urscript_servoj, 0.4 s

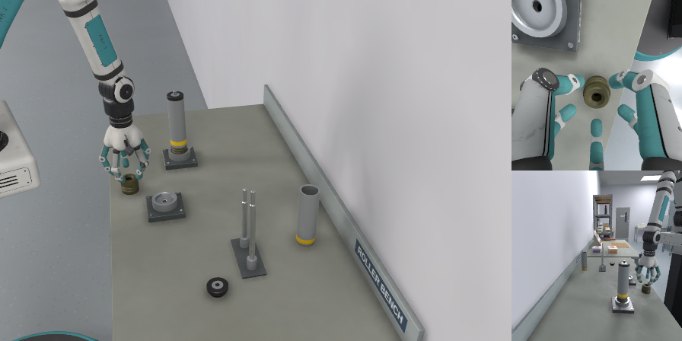R joints -20 34 130 -1 17 -95, 420 130 77, 0 -1 -100, -43 90 0, 63, tips 0 -39 147, 37 -12 147, 23 32 146, -24 32 146, -37 -12 147. Torso joints 746. Base. Camera 60 -1098 883, 45 71 -54, 85 -53 2
servoj([-0.3462, 0.5867, 2.2647, -0.0138, 0.2900, -1.6606])
rq_move(153)
set_thumb([0.000, -0.039, 0.147])
set_index([0.037, -0.012, 0.147])
set_middle([0.023, 0.032, 0.146])
set_ring([-0.024, 0.032, 0.146])
set_little([-0.037, -0.012, 0.147])
set_torso([0.746])
set_base([0.000, 0.000, 0.0000])

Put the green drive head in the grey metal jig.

servoj([-0.3651, 0.5880, 2.2519, -0.0052, 0.3021, -1.6506])
rq_move(166)
set_thumb([0.000, -0.038, 0.147])
set_index([0.036, -0.012, 0.146])
set_middle([0.023, 0.031, 0.146])
set_ring([-0.022, 0.031, 0.146])
set_little([-0.036, -0.012, 0.146])
set_base([0.000, 0.000, 0.0001])
